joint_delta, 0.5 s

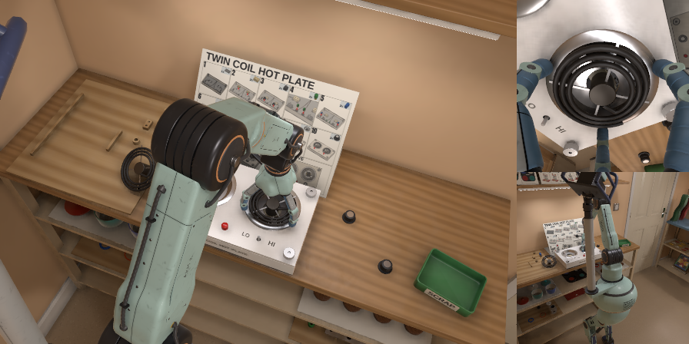R joints 10 19 112 2 41 49, 430 -78 74, 1 0 -100, 50 -87 1, 126, tips 0 -71 146, 61 35 147, -62 36 147. Torso joints 275. Base. Camera -177 -218 1030, 57 17 -80, 35 -94 5

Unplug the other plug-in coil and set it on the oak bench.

R500495501500504499480t500527503i460477497m540477498
